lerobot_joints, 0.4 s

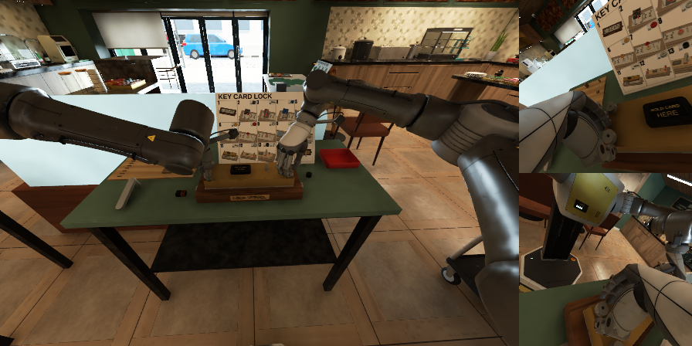R joints 87 55 -67 92 134 -86 -74, 593 -134 100, 1 1 -100, -65 76 0, 33, tips 15 26 134, 26 75 135, 7 75 135, -11 44 71. L joints 104 59 -96 131 68 -86 122, 594 141 98, -1 -2 -100, -90 -44 1, 33, tips 15 -26 134, 25 -75 136, 7 -75 135, -11 -44 71. Torso joints 532. Base. Camera 142 -5 443, 79 -4 -62, -6 -100 0
{"right_j1.pos": 87.2, "right_j2.pos": 54.9, "right_j3.pos": -67.2, "right_j4.pos": 91.8, "right_j5.pos": 133.9, "right_j6.pos": -85.7, "right_j7.pos": -73.8, "right_grip.pos": 32, "right_thumb_x.pos": 14.6, "right_thumb_y.pos": 26.1, "right_thumb_z.pos": 134.0, "right_index_x.pos": 26.0, "right_index_y.pos": 75.0, "right_index_z.pos": 135.0, "right_middle_x.pos": 6.8, "right_middle_y.pos": 75.1, "right_middle_z.pos": 135.0, "right_ring_x.pos": -10.6, "right_ring_y.pos": 43.6, "right_ring_z.pos": 70.8, "left_j1.pos": 104.4, "left_j2.pos": 59.0, "left_j3.pos": -95.6, "left_j4.pos": 130.7, "left_j5.pos": 68.0, "left_j6.pos": -85.7, "left_j7.pos": 121.8, "left_grip.pos": 32, "left_thumb_x.pos": 14.5, "left_thumb_y.pos": -26.0, "left_thumb_z.pos": 134.0, "left_index_x.pos": 25.3, "left_index_y.pos": -75.2, "left_index_z.pos": 135.7, "left_middle_x.pos": 6.7, "left_middle_y.pos": -75.4, "left_middle_z.pos": 135.5, "left_ring_x.pos": -10.7, "left_ring_y.pos": -43.6, "left_ring_z.pos": 71.2, "t1.pos": 532.1, "forward.pos": 0.0, "left.pos": 0.0, "turn_left.pos": 0.0}

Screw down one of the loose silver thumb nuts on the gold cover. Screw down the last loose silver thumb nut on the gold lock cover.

{"right_j1.pos": 87.3, "right_j2.pos": 51.0, "right_j3.pos": -66.2, "right_j4.pos": 88.1, "right_j5.pos": 133.9, "right_j6.pos": -94.3, "right_j7.pos": -82.7, "right_grip.pos": 31, "right_thumb_x.pos": 14.5, "right_thumb_y.pos": 25.6, "right_thumb_z.pos": 134.0, "right_index_x.pos": 26.0, "right_index_y.pos": 74.2, "right_index_z.pos": 135.0, "right_middle_x.pos": 6.9, "right_middle_y.pos": 75.0, "right_middle_z.pos": 135.0, "right_ring_x.pos": -10.6, "right_ring_y.pos": 43.5, "right_ring_z.pos": 70.9, "left_j1.pos": 106.2, "left_j2.pos": 54.6, "left_j3.pos": -96.3, "left_j4.pos": 128.0, "left_j5.pos": 74.1, "left_j6.pos": -92.5, "left_j7.pos": 133.0, "left_grip.pos": 32, "left_thumb_x.pos": 14.5, "left_thumb_y.pos": -26.0, "left_thumb_z.pos": 134.0, "left_index_x.pos": 25.3, "left_index_y.pos": -75.2, "left_index_z.pos": 135.7, "left_middle_x.pos": 6.7, "left_middle_y.pos": -75.3, "left_middle_z.pos": 135.5, "left_ring_x.pos": -10.7, "left_ring_y.pos": -43.5, "left_ring_z.pos": 71.1, "t1.pos": 532.3, "forward.pos": 0.1, "left.pos": 0.0, "turn_left.pos": 0.0}
